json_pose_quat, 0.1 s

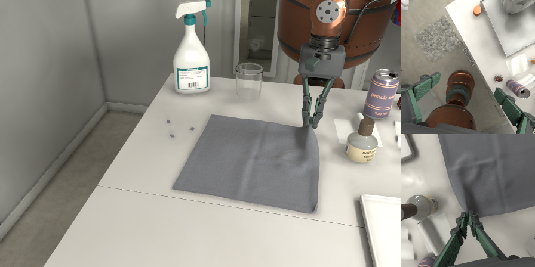R 437 -529 48, 7 -8 -99, -72 -69 0, 7. L 511 -1 272, 0 0 -100, 0 -100 0, 138. Camera 970 -1164 571, -70 42 -58, 52 85 -2
{"right": {"position": [0.437, -0.529, 0.048], "rotation": [0.021, 0.918, -0.393, 0.048], "gripper": 0.007}, "left": {"position": [0.511, -0.001, 0.272], "rotation": [0.000, -1.000, 0.000, 0.001], "gripper": 0.138}}

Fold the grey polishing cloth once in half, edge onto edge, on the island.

{"right": {"position": [0.416, -0.547, 0.091], "rotation": [0.021, 0.918, -0.393, 0.047], "gripper": 0.005}, "left": {"position": [0.510, -0.001, 0.272]}}
